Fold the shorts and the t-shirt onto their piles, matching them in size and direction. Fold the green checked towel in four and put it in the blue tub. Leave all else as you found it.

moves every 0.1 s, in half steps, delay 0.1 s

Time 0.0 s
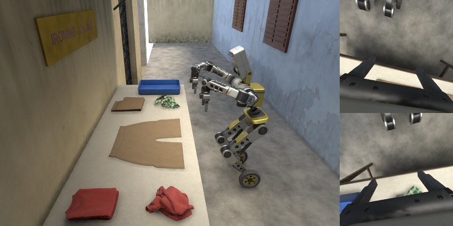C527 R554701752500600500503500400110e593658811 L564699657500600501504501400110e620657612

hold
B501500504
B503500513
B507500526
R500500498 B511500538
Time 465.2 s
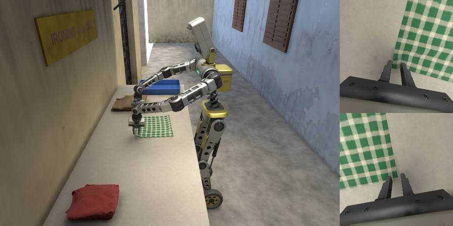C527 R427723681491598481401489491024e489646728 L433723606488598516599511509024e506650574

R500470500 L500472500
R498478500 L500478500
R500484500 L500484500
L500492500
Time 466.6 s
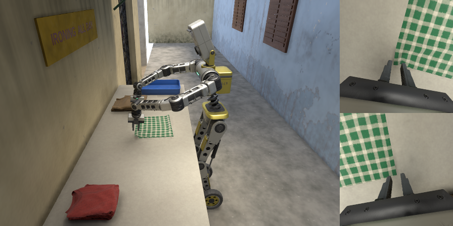C527 R427717681491598481401489491024e488646732 L433717606488598516599511509024e506651570

Re498516509 Le498518492
Re498516507 Le498520492
Re499518506 Le498520492
Re499520506 Le499522494
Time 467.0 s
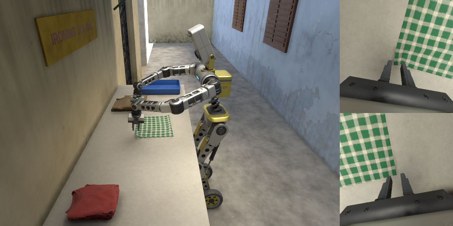C527 R427717681491598482401489491024e488650734 L433717606488598516599511509024e506655568

Re499520504 Le499522496
Re499518502 Le499518496
Re499516502 Le499516496
Re499516502 Le499518496
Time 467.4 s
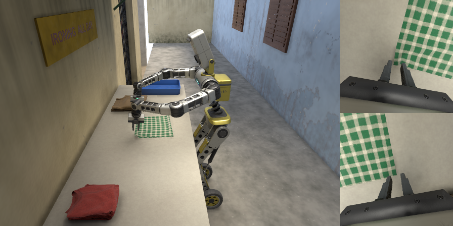C527 R427717681491598482401489491024e488654735 L433717606488598516599511509024e506659567

Re499518502 Le498520499
R500500500e500518502 L500502500e498518499
R500502500e500516500 Le498516499
R500502500e500512500 Le498514499
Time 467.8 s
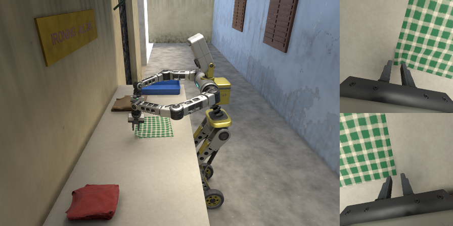C527 R427717681491598481401489491024e488657735 L433717606488598516599511509024e506662567

Re498506499
hold
hold
hold
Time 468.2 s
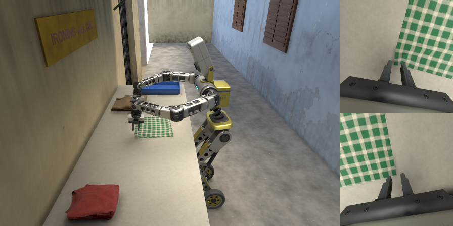C527 R427717681491598481401489491024e488658735 L433717606488598516599511509024e505664566

hold
hold
R500498500500506500500 L505498505500494498500
R500496500501514498500 L511494510500490498500
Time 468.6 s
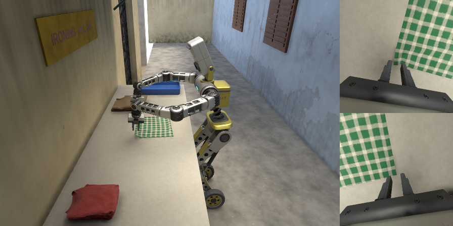C527 R427717681491598482401490493024e488658735 L434717606488598516599510511024e505664566

R502494501501520498500 L516490515500484498500
R504492501500524498500 L521490520500480498500
R502490501500530498500 L527488526500476498500
R502492501501534498504 L528488532501472498504
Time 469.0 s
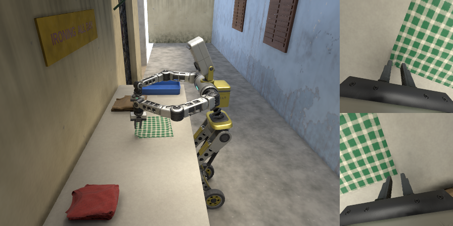C527 R427715681490598484401491512024e488657736 L438715611487598514596509525024e506663565

R504492501501534496500 L531490536501472498500
R504494501499534496500 L532492538499472496500
R504494501499534496500 L532492540499472496500
R504496501501534496500 L533494543501472496500
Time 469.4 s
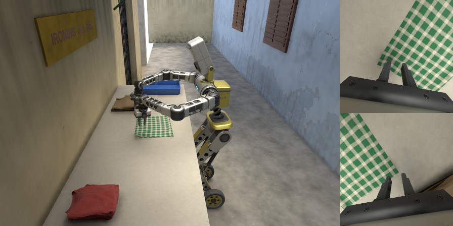C527 R428714681489598486406494534028e488655736 L444713618487598512590507543028e507662564

R504496501501534498500 L534494545501472496500
R504498501501534498505 L534496545499472496504
R504498501499534496500 L534496547500472498500
R506500501499534496500 L535498549501472498500
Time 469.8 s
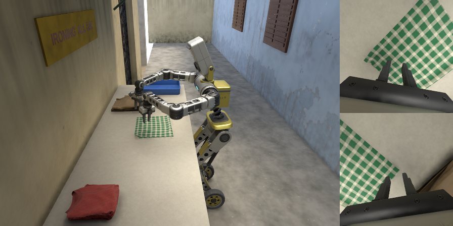C527 R429713681488599490420496560033e488654736 L453712629487599509577505563032e504662568

R506500501501534496500 L536500549501472496500
R506500501501534496500 L537500551499472496500
R506500501501530498500 L537500553499470496500
R507502502500528498504 L538502557501466496505
